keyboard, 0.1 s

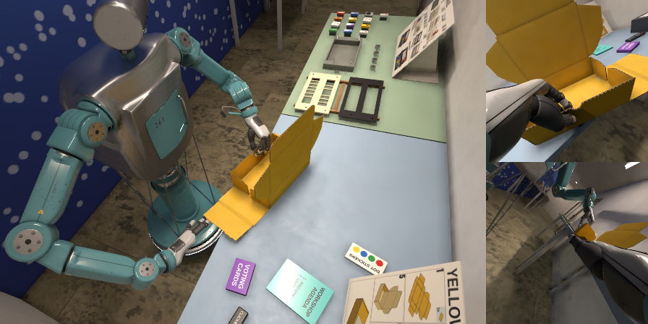R -243 872 403, 36 90 26, 52 -43 74, 30, tips 55 104 74, 27 145 95, 4 153 102. L -33 755 698, -17 94 -31, -80 6 60, 0, tips 14 -40 124, 22 -51 124, 3 -52 125. Base. Camera 1590, -8 75 65, 99 11 0

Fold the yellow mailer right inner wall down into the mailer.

R> d1 r11 w1 x1 L> index 0 1 -1 middle 0 -1 1
